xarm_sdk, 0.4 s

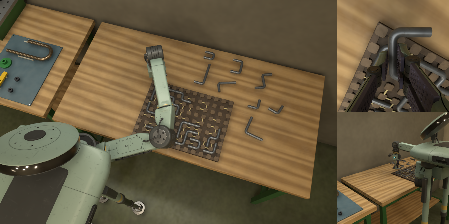R 691 -173 69, 0 0 -100, 47 -88 0, 13. Base. Camera 46 -476 1332, 36 15 -92, 30 -95 -3
arm.set_servo_cartesian([691.4, -172.8, 69.4, -179.8, -0.1, 28.3])
arm.set_gripper_position(93)
base.move(0.0, 0.0, 0.0)

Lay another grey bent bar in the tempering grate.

arm.set_servo_cartesian([657.3, -235.0, 70.7, -180.2, 0.0, 46.1])
arm.set_gripper_position(0)
